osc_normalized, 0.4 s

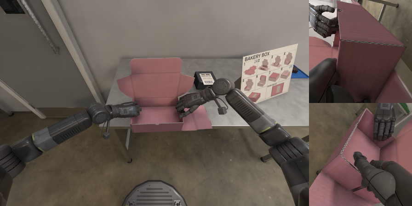R 473 -176 858, 10 2 -99, 4 100 2, 0, tips 64 95 80, 23 70 100, 5 73 105, -12 67 100, -31 61 87. L 496 115 832, 64 -7 -76, 0 100 -10, 9, tips 17 -35 124, 21 -58 124, 4 -59 125, -13 -60 122, -28 -61 109. Base. Head 0 48. Camera 82 0 1397, 65 0 -76, 0 -100 0

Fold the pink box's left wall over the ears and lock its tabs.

[0.003, 0.000, 0.046, 0.000, 0.000, 0.000, 1.00, 0.000, 0.000, 0.000, 0.000, 0.000, 0.000, 0.000, 0.000, 0.000, 0.002, 0.008, -0.002, 0.000, 0.000, 0.000, -0.011, 0.001, 0.089, 0.022, 0.115, 0.006, 0.35, -0.003, 0.054, 0.000, 0.000, -0.062, 0.001, 0.000, -0.061, 0.001, 0.000, -0.047, 0.000, 0.001, -0.056, 0.000, 0.000, 0.000, 0.000, 0.000, 0.000]
